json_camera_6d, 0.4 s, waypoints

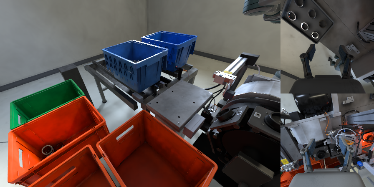R 643 -131 309, 34 75 56, 48 38 -79, 72. L 1249 171 162, 6 84 54, -98 -4 17, 72. Base. Camera 1212, -6 -77 -63
{"right": {"position": [0.643, -0.131, 0.309], "rotation": [0.810, -0.537, 0.236, 0.482, 0.378, -0.791], "gripper": 0.072}, "left": {"position": [1.249, 0.171, 0.162], "rotation": [-0.163, 0.547, -0.821, -0.985, -0.038, 0.170], "gripper": 0.072}, "base": [0.000, 0.000, 0.000]}

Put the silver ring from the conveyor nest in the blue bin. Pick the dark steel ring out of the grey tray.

{"right": {"position": [0.594, -0.118, 0.300], "rotation": [0.871, -0.490, -0.023, 0.213, 0.420, -0.882], "gripper": 0.072}, "left": {"position": [1.271, 0.257, 0.184], "rotation": [-0.020, 0.495, -0.869, -0.997, 0.052, 0.053], "gripper": 0.072}, "base": [0.000, 0.000, 0.001]}
